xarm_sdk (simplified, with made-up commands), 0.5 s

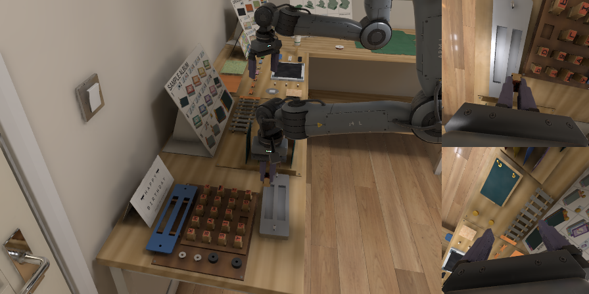R 340 -272 210, 0 0 -100, 71 71 0, 94. L 274 183 84, 0 0 -100, 100 4 0, 15. Base. Camera 238 953 735, 18 -79 -58, -98 -20 -2
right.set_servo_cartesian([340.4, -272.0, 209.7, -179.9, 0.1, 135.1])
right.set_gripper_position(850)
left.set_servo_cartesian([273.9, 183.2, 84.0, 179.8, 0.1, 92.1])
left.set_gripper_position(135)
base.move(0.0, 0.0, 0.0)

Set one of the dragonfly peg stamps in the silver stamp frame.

right.set_servo_cartesian([340.5, -272.1, 209.8, -179.9, 0.1, 135.2])
left.set_servo_cartesian([263.0, 157.2, 52.8, 179.8, 0.1, 92.0])
left.set_gripper_position(0)
base.move(-0.1, 0.0, 0.0)
